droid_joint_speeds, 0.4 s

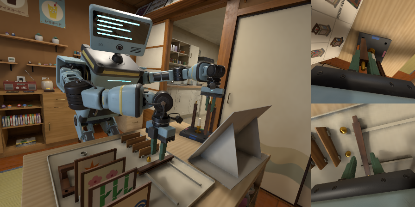R joints 111 17 -77 59 76 -93 137, 650 -139 65, 0 1 -100, 100 -10 0, 36. L joints 134 25 -98 51 100 -95 121, 674 257 202, 0 0 -100, -100 -9 0, 17. Torso joints 327. Base. Camera 957 -531 360, -64 74 -19, 74 67 9

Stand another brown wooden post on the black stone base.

[0.01, 0.00, 0.00, 0.00, 0.00, -0.01, 0.00, 0.67, 0.00, 0.02, -0.07, 0.05, 0.04, 0.06, 0.02, 1.00, -0.003, 0.000, 0.000, 0.000]
